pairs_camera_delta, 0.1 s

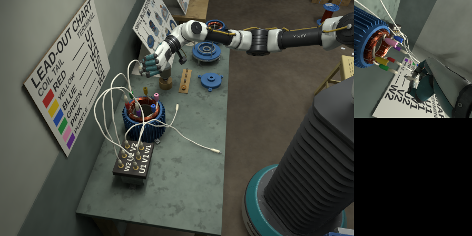R -142 -173 978, -95 29 5, 18 73 -66, 1, tips 18 34 106, 19 55 108, 6 45 63, -10 43 56, -22 42 51. Base. Camera 911, 0 -64 -77

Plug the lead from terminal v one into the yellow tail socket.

position x=+4 y=+17 z=+12 rotation rx=+1.0 ry=-1.9 rz=+2.3 grip=-1 thumb thumb_x=+1 thumb_y=+6 thumb_z=-3 index index_x=+2 index_y=-7 index_z=-4 middle middle_x=+0 middle_y=+0 middle_z=+0 ring ring_x=+0 ring_y=-1 ring_z=+1 little little_x=+1 little_y=+0 little_z=+1 | base forward=+0 left=+0 turn_left=+0.0
